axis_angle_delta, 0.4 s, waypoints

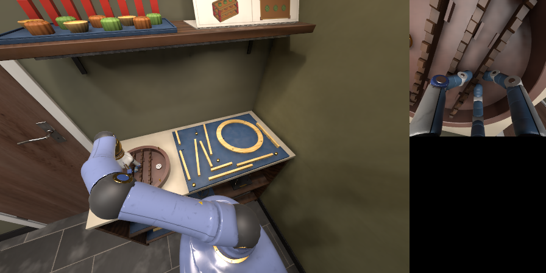R 489 372 874, 0 -1 -100, 8 100 -1, 21, tips 0 -20 146, 15 9 146, -15 10 146. Base. Camera 15 125 1531, 65 -23 -73, -33 -94 0

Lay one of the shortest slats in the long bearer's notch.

position: 0.0 -0.1 1.9; rotation: 0.14 0.42 -0.89 0.6; gripper: 2.5; thumb: 0.0 0.0 0.0; index: 0.3 0.1 0.1; middle: -0.2 0.1 0.1
base: 0.0 0.0 0.0
